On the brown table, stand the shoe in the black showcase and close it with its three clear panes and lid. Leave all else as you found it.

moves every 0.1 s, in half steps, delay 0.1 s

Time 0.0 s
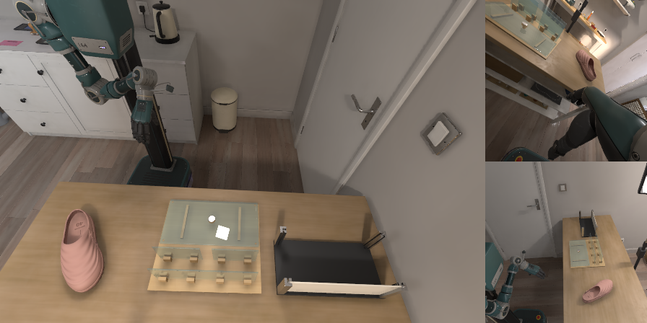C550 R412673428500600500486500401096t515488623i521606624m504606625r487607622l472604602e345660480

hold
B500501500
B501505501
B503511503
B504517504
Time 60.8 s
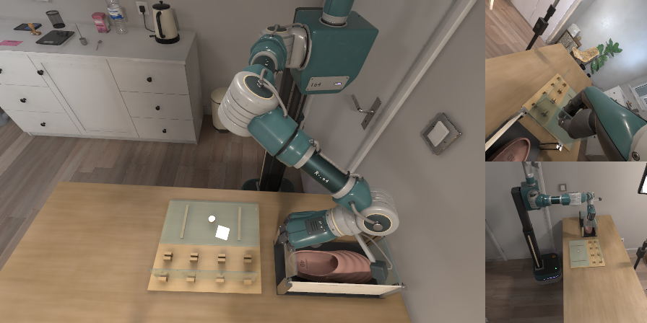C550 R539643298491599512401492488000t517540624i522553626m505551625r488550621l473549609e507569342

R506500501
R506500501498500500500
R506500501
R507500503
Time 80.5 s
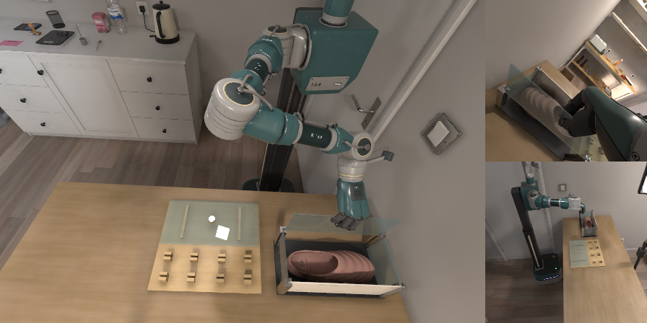C550 R581648318500600495511495401000t516541624i522554627m505552625r488550622l473549609e499574345

hold
R502516502e506504499
R500536502e504512497
R500554502
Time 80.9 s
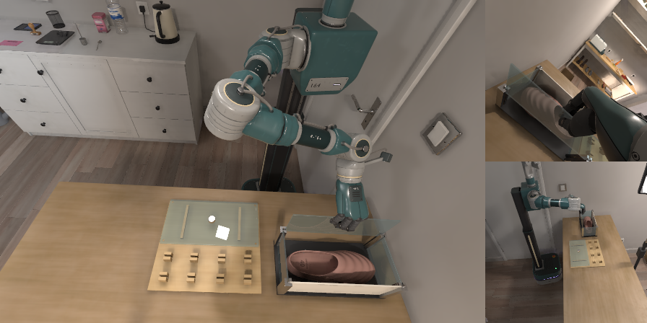C550 R581650318500600495511495401000t516541624i522554627m505552625r488550622l473549609e499575345

R500564502
R501574504
R502570502e514540498
R503558504e510530498
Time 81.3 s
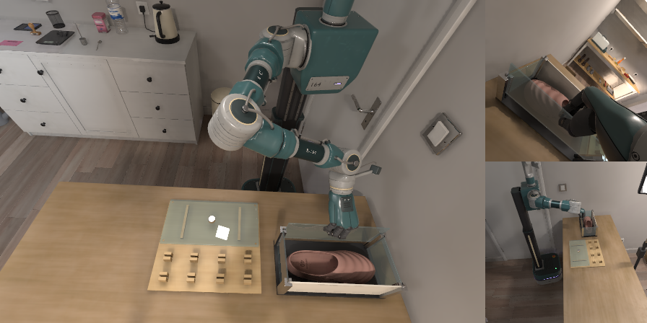C550 R581664318500600495511495401000t516541624i522554627m505552625r488550622l473549609e501583344

R502544502
R502530502
R502522502
R502510502
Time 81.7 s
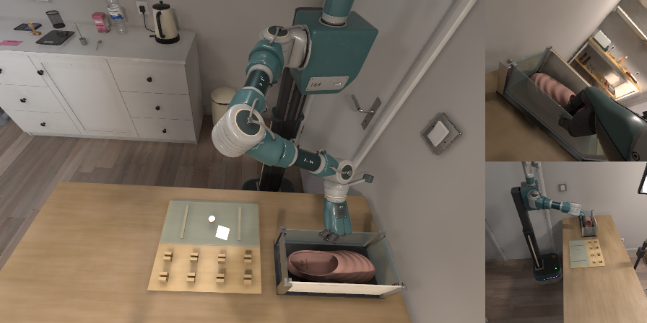C550 R581673318500600495511495401000t516541624i522554627m505552625r488550622l473549609e503589344

hold
R502500502
hold
Rt503529486i497481492m500494497r500498499
R502500502500498502500t501510497i499493498m500498499r500499500
Rt500499500i500501500m500501500r500501500l500501500
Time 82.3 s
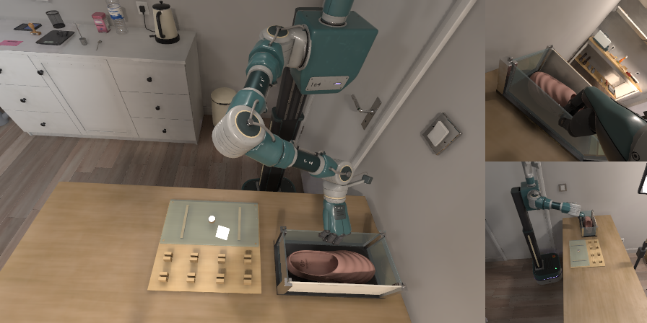C550 R581674318500600495511495401000t517540624i523554627m504552625r487550622l473549609e503590344

R503500504500500500500i499501500r500502500l500502500
Rt500499499i500505501m500502500r500503500l500503500
Rt500499499i500504500m500503500r500503500l500503500
Rt500496499i500508500m500506500r500507500l500506500
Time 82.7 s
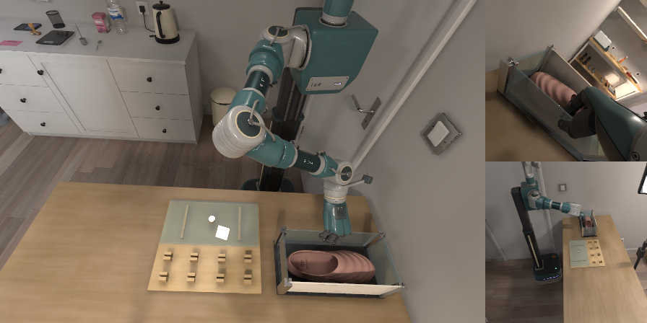C550 R581674318500600495512495401003t516537624i522555627m504554625r487553622l473551609e503590344

Rt499490500i500514498m500511501r500511500l499514500
Rt499487500i499517496m500514500r500516500l500515501
Rt499487500i499513498m500514500r500511500l499517501
Ri499506500m500508500r500510500l500511500
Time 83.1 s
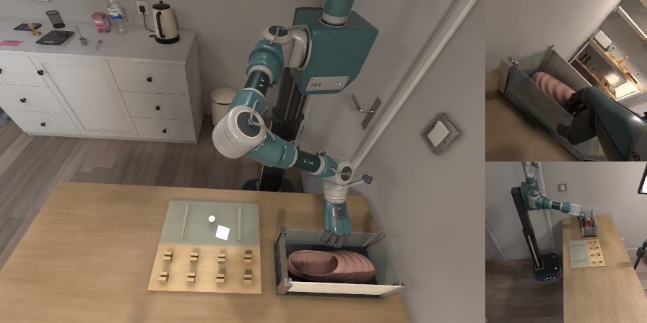C550 R581674318500600495512495401027t515526624i521570624m504567625r487567622l473566609e503590344

Rr500505500l500507500
hold
Rl500501500
R502496502
R502478502
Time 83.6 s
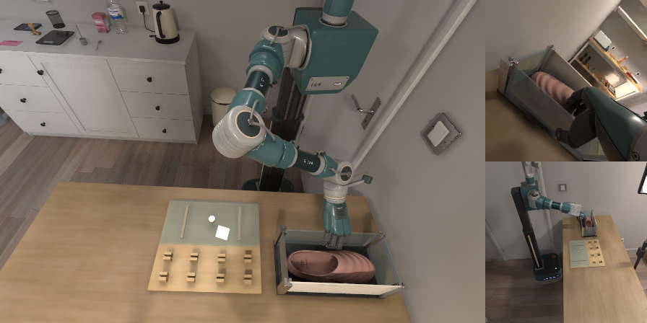C550 R581674318500600495512495401038t515520624i521573625m504573625r487573622l473575610e503590344

R500456502
R500430502e490456500
R494414503e482444503
R467416510e456444514
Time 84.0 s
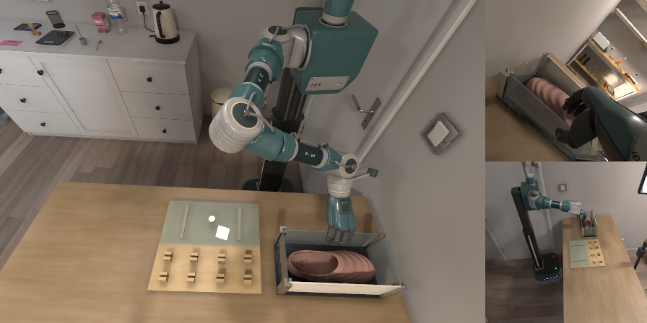C550 R581663318500600495512495401038t515520624i521573625m504573625r487573622l473575609e501585344

R432436516502504500500
R396468522502506500500
R375494528502506502500e386488570
R367508531502506502500e383494587
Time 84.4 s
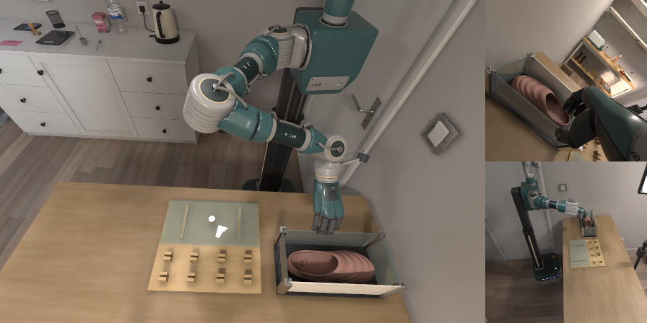C550 R564653321500600496509496400038t515520624i521573625m504573625r487573622l473575609e486576351

R367510529502506500500e386498605
R367510529502506502500
R369508531504506501500
R367508531502508502500
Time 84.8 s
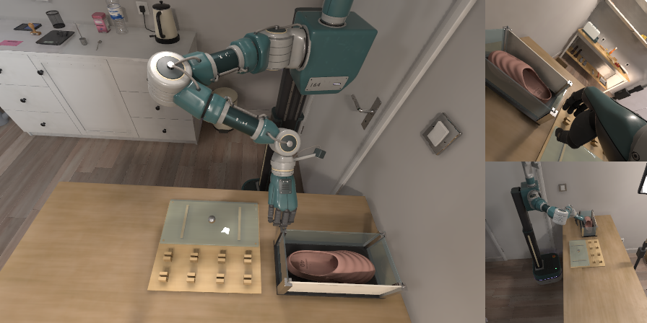C550 R535655327500600497504497400038t515520624i521573625m504573625r487573622l473575609e462576372

R367510529502508500500
R369514529502506502500
R375520528502506502500
R391536525
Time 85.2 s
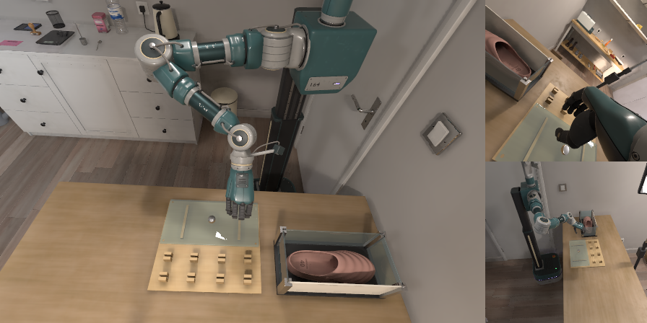C550 R507657333499600499500499400038t515520624i521573625m504573625r487573622l473575609e447580404

R408554520502504500500
R428564517e497496531
R446566514e499492504
R463554508e501492492
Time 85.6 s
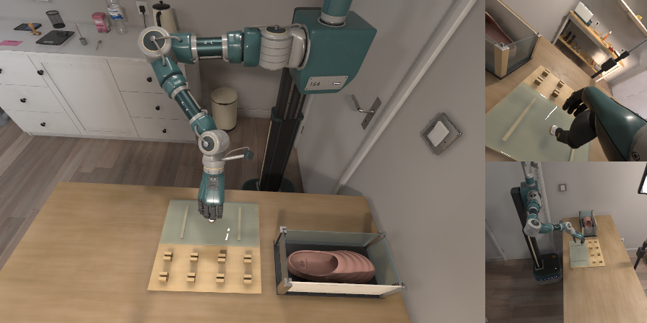C550 R488669337500600500498500400038t515520624i521573625m504573625r487573622l473575609e445581419

R475540506e498496490
R489520504
hold
R502498502
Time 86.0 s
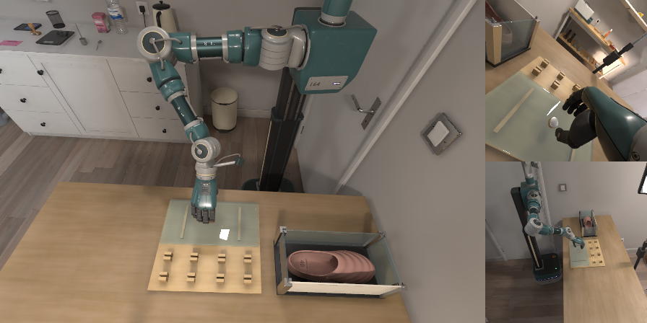C550 R483676338500600500498500400038t515520624i521573625m504573625r487573622l473575609e445580418

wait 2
R502500502
Re500490490
Re501480484
Re502474477
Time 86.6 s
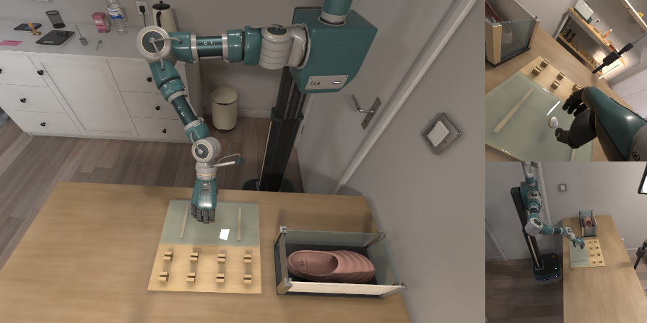C550 R483676338500600500497500400038t515520624i521573625m504573625r487573622l473575609e445579417

R502500502e502476477
Re503478481
hold
hold
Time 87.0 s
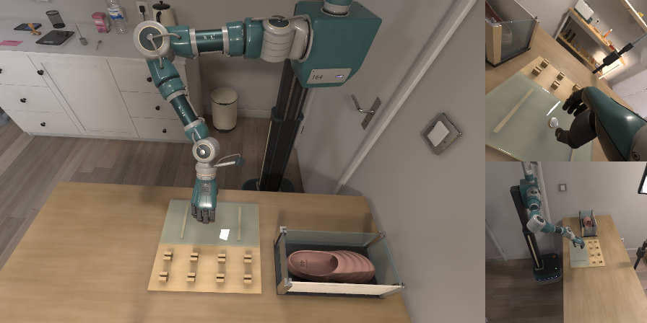C550 R483676338500600500497500400038t515520624i521573625m504573625r487573622l473575609e445574412

hold
hold
R502516500
R502536500498500500500
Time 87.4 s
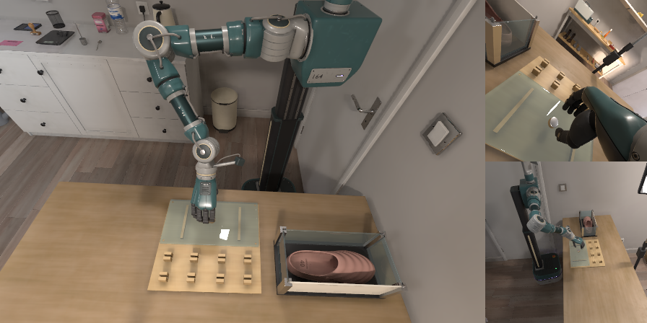C550 R483677337500600500497500400038t515520624i521573625m504573625r487573622l473575609e445574412

R502550500
R502554500
R504550501500502500500
R503538504
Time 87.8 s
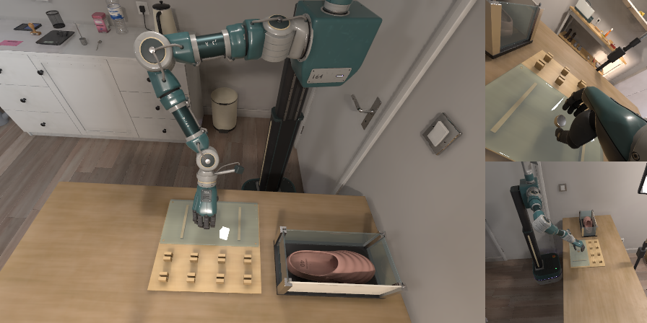C550 R483688337500600500497500400038t515520624i521573625m504573625r487573622l473575609e447577404

R503520504
hold
hold
hold
hold
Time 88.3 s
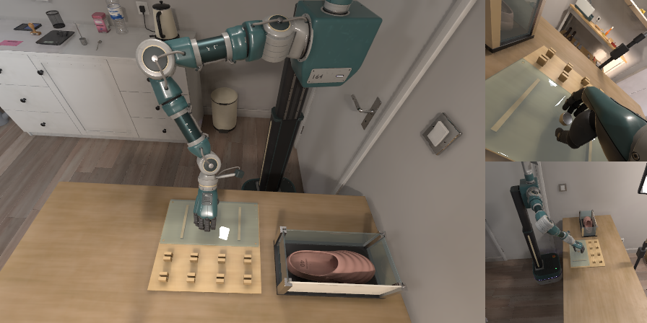C550 R484692337500600500496500400038t515520624i521573625m504573625r487573622l473575609e448579400

Rt500502500i500498500m500498500r500497500l500498500
Rt500504500i500496500m500496500r500495500l500496500
Rm500496500r500495500l500496500
Rt500504500i500496500m500496500r500495500l500495500
Ri500496500m500496500r500495500l500495500
Rt500503500i500496500m500496500r500495500l500495500
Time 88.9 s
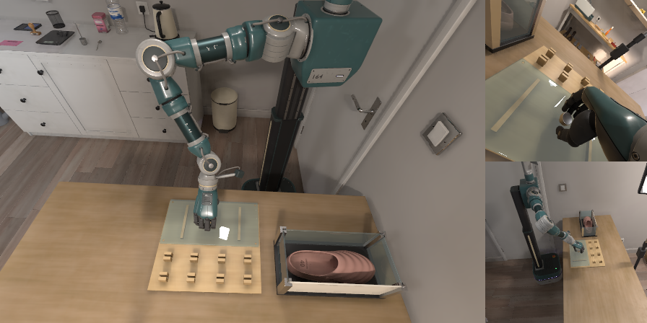C550 R484692337500600500497500400030t515524624i521569625m504568625r487568622l473571609e448579400

Rt500503500i500496500m500496500r500495500l500495500
Rt500503500i500496500m500495500r500495500l500494500
Rt500503500i500496500m499500500r500495500l500494500
Rt500501500i500501500m500501500r500495500l500494500
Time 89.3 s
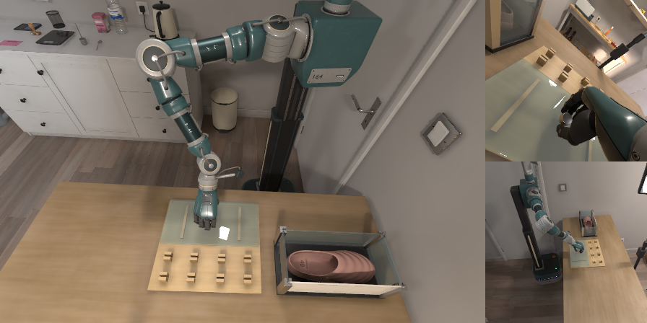C550 R484692337500600500497500400022t515527624i521564625m504564625r487561622l473564609e448579400

Rt500505499i500498499m500498499r500499500l500499500
Rt501510498i500495499m500496499
Rt500506498i500496499m500497499
Rt500507498i500496499m500497499
Rt500509498i500495499
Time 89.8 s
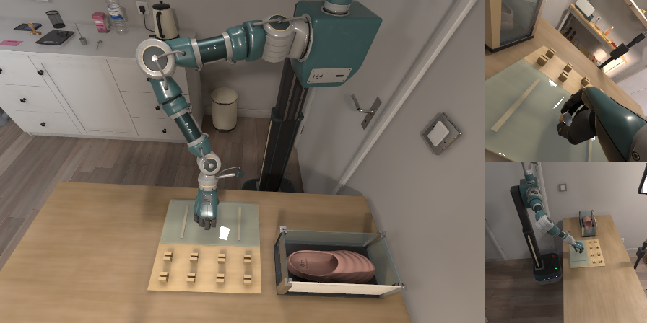C550 R484692337500600500497500400019t515529624i521563625m504564625r487559622l473561609e448579400

Rm500496499
Rt501511498i500494499m500495499r500499500l500499500
Ri499493498r500498500l500498500
Rt501511497m501494498
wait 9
Ri500493498
hold
hold
hold
Rt500511497
hold
hold
hold
hold
R502478502
R502456502
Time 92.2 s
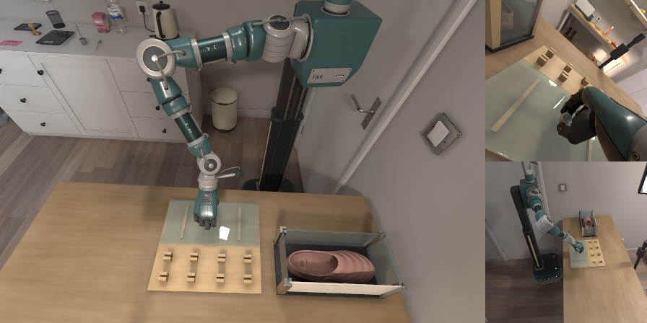C550 R484691337500600500497500400019t515529624i521563625m504563626r487557622l473559609e448579400

R502432500
R502414502
R502396502e486472573
R502384502e489472575
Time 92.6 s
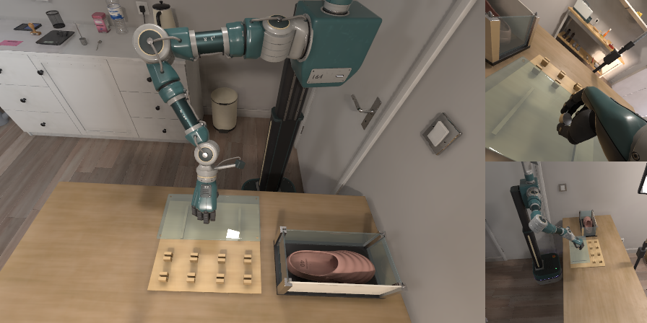C550 R484677337500600500496500400019t515529624i521563625m504563626r487557622l473559609e446575409

R506378499
R517382495
R554412483
R594448469
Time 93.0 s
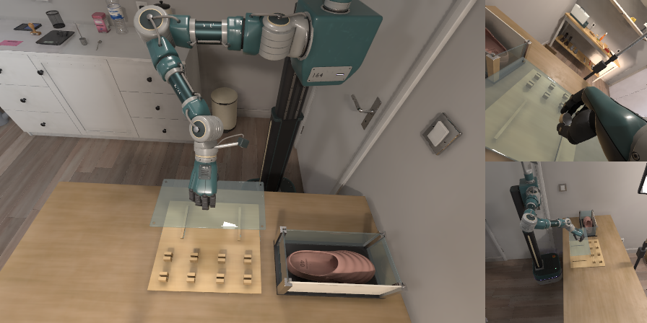C550 R486652336500600499496499400019t515529624i521562625m504563626r487557622l473559609e445570424

R619478459
R626492456
R629498457
R627498458
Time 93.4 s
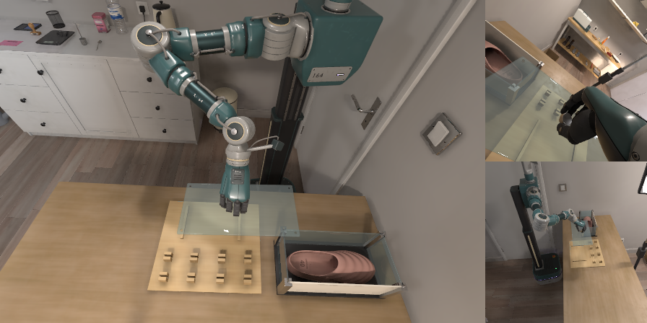C550 R510648328500600500497500400019t515529624i521562625m504563626r487557622l473559609e447573404

R625498460
R627496462
R627496460e585518382
R627496460e595512390
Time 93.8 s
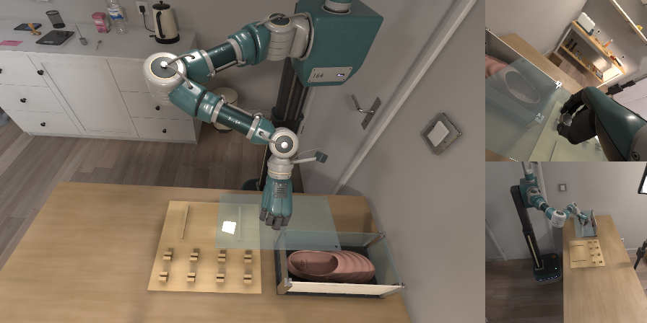C550 R537648319500600500497500400019t515529624i521562625m504563626r487557622l473559609e460578376

R625496460e601512403
R623496460e603512417
R612496464
R596498471
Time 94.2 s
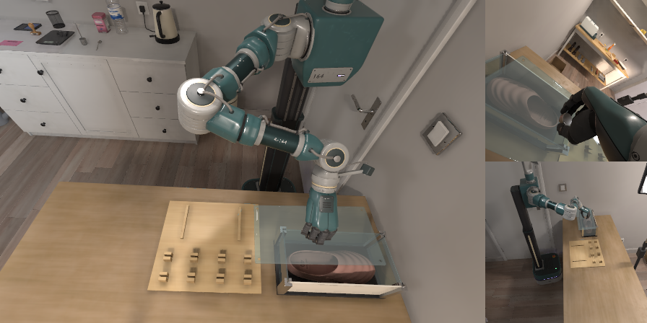C550 R563648310500600500497500400019t515529624i521562625m504563626r487557622l473559609e481581355

R574498479
R556500484
R543504489
R535508490
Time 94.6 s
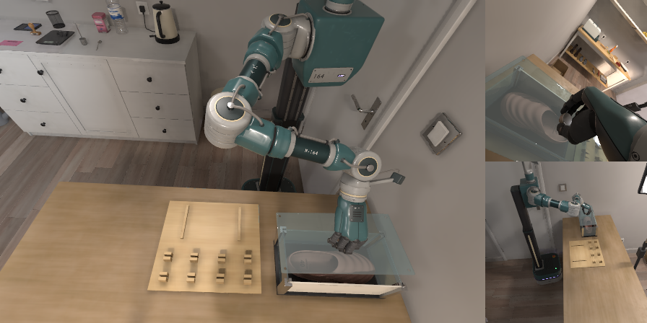C550 R577649305499600500497500400019t515529624i521562625m504563626r487557622l473559609e496584347

R522510496e521502492
R508510501
R500506502
hold
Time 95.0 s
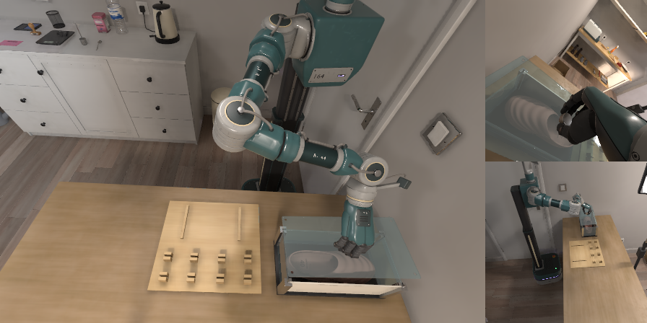C550 R581651304500600500497500400019t515529624i521562625m504563626r487557622l473559609e501585345

hold
hold
hold
R503508495502500502500
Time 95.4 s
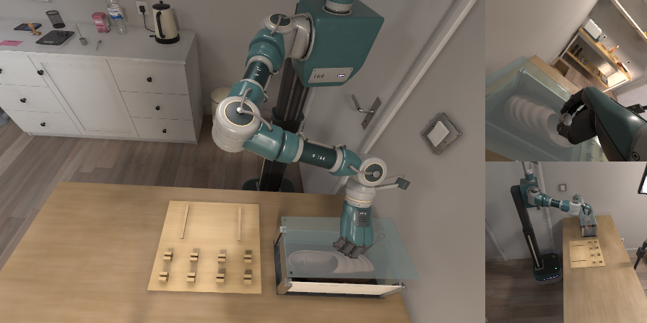C550 R581652304500600500497500400019t515529624i521562625m504563626r487557622l473559609e501585345

R504518489503502506500
R504524485503502508500
R502524486503502506500
R502520489503500504500
